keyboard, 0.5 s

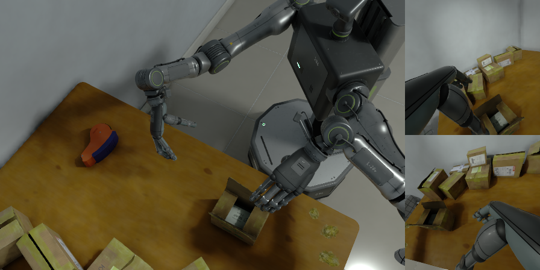R -101 1164 624, 71 68 -20, -54 35 -76, 114, tips 18 -13 147, 25 124 148, 5 125 149, -15 125 145, -33 123 122. L 164 1011 398, -33 94 2, 63 20 75, 114, tips 18 13 147, 25 -124 148, 5 -125 149, -15 -125 145, -33 -123 122. Camera 2127, -2 87 48, 100 3 0

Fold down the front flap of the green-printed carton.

R> d48 f68 s26 k17 l25 L> a40 f106 w29 k8 e16 l4
